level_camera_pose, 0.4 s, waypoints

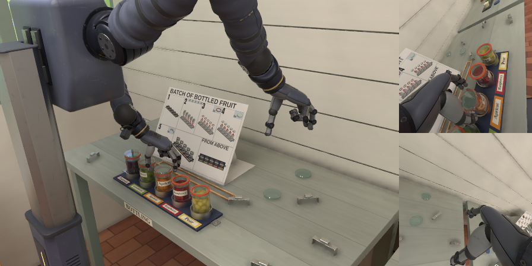R 212 380 882, 0 100 0, 95 0 32, 96, tips 15 -12 123, 24 106 124, 6 106 125, -10 40 66, -21 39 59. L -159 594 1092, 0 100 2, -100 0 2, 69, tips 16 -5 125, 23 -88 125, 7 -89 126, -10 -40 66, -21 -39 60. Base. Camera 700, -2 40 92, 100 6 0
R553595470500600500595500532096t500500500i500500500m500500500r500500500l500500500 L460649523500600502400500502069t500500500i500500500m500500500r500500500l500500500 B500500500

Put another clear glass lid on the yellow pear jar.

R555609475500600500594500534080t500512502i500487501m500487500r500500499l499500500 L457637529500600502400500494069l500499500
